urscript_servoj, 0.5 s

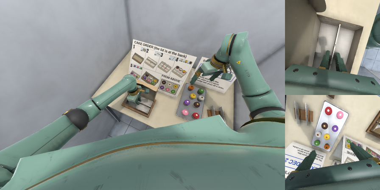R joints 12 49 3 117 162 164 127, 352 -406 218, 0 0 -100, 0 100 0, 110. L joints 42 2 -65 70 79 -99 139, 385 -45 28, -14 -19 -97, -80 60 -1, 20. Torso joints 443. Base. Camera 99 -13 642, 47 -10 -87, -20 -98 0
servoj([0.2045, 0.8477, 0.0522, 2.0502, 2.8240, 2.8623, 2.2100]) # right
rq_move(0) # right
servoj([0.7258, 0.0351, -1.1346, 1.2202, 1.3729, -1.7335, 2.4305]) # left
rq_move(209) # left
set_torso([0.443])
set_base([0.000, 0.000, 0.0000])

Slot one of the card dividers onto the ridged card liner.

servoj([0.2053, 0.8482, 0.0520, 2.0484, 2.8245, 2.8637, 2.2085]) # right
rq_move(180) # right
servoj([0.6680, 0.1888, -1.1260, 1.5527, 1.2869, -1.6909, 2.4894]) # left
set_base([0.000, 0.000, 0.0003])
